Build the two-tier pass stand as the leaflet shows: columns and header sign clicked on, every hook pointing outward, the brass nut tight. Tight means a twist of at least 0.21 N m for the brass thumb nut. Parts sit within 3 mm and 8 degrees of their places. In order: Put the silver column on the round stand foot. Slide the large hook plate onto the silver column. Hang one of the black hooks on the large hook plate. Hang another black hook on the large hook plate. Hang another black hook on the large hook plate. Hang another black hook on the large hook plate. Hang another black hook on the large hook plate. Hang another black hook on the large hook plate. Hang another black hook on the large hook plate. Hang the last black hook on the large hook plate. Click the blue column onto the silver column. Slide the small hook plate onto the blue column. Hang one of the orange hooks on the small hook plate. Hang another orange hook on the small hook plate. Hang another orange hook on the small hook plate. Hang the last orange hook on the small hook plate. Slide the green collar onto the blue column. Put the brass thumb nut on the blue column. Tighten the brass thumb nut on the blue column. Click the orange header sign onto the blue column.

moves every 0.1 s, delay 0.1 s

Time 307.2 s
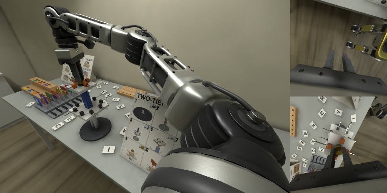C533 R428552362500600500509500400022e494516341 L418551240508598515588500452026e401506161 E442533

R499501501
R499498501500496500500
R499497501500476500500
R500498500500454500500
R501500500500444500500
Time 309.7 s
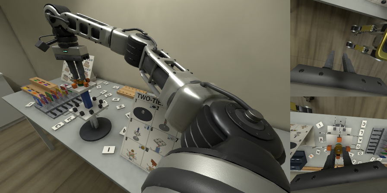C533 R428551362500600500400500509022e493518341 L418551240508598515588500452026e401506161 E442533

R500501500500441500500
R500501500500441500500
R500501500500445500500
R500503500500466500500
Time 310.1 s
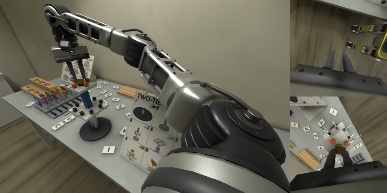C533 R428551362500600500430500429022e493518341 L418551240508598515588500452026e401506161 E442533

R500505500500488500500e500499501
R500504500e502498500
R500504500500504499500
R500504501500525499500
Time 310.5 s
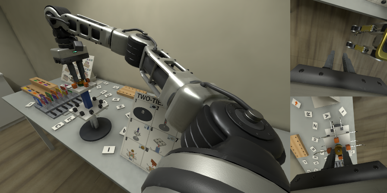C533 R428552362499600500455500411022e494518341 L418551240508598515588500452026e401506161 E442533

R500504501500547500500
R500504501500558500500
R500504501500560500500
R499504501500560500500
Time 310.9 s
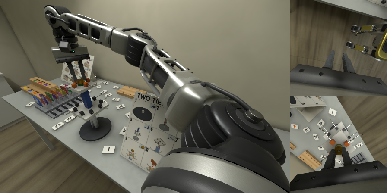C533 R428551362500600500414500449022e494518341 L418551240508598515588500452026e401506161 E442533

R500504501500560500500
R500504501500561500500
R499504500500561500500
R499504500500560500500
